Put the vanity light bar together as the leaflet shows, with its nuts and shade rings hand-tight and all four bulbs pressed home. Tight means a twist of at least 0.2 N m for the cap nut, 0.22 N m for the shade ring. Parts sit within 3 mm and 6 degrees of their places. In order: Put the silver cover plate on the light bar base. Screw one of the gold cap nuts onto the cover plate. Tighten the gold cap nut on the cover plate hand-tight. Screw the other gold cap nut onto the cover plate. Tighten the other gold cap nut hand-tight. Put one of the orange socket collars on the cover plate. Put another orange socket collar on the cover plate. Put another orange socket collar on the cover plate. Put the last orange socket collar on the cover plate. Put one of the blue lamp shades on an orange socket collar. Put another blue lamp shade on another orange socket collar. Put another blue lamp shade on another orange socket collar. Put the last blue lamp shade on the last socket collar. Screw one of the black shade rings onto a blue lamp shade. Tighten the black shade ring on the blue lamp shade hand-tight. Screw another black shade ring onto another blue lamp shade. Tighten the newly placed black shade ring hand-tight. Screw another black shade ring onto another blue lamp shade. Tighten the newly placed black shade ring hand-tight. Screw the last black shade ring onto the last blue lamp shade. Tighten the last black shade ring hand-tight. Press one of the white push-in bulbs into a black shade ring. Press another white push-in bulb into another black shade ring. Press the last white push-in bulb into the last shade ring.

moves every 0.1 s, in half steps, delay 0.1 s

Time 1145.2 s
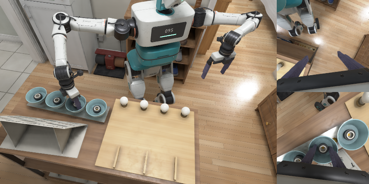C552 R417719394501600497573497432054e406629465 L620695438498600503593501537128e674634493

R500502500500402500460
R500500500500434500460
R500500500500468500460
hold
hold
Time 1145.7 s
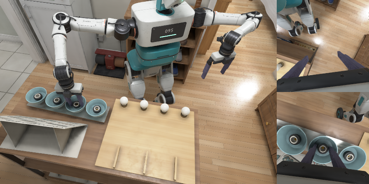C552 R417719392503600499600497498049e406629465 L620695438498600503593501537128e674634493

R498500501500500500490
R498500499500500500490
R498500499500500500490
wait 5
R498500501500546500500e499504502
R498500501502592501500
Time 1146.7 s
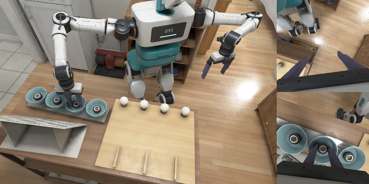C552 R417719393503600498599497485044e406630465 L620695438498600503593501537128e674634493

R498500501502606501500
R498500501500606500500e499500504
R498500501500608500500
R498500501502608501500
R498500501502608501500e499500502
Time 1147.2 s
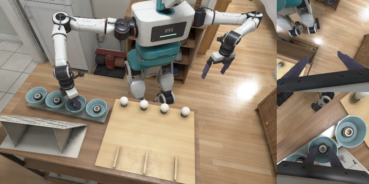C552 R418719394501600497540497408044e406629464 L620695438498600503593501537128e674633493

R497500503500608500500
R497500503502608501500
R497500503502608501500e500500500
R497500503502608501500
R497500503502608501500
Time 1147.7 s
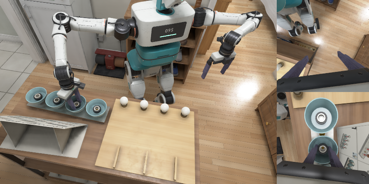C552 R420719395498600498442497418044e406629464 L620695438498600503593501537128e674633493

R497502505502608501500
R497502505502608499500e499502502
R498500506502608499500
R498500506502608499500
R498500506502606499500
